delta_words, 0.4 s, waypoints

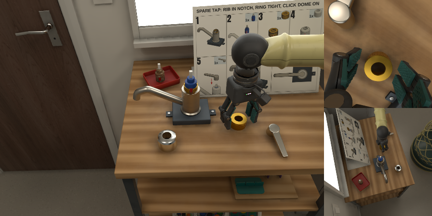R 192 579 550, 1 100 -1, -97 1 -25, 72. Camera 1450, -5 69 72, 100 7 0

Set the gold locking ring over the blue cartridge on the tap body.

R down 10 tipaway 0
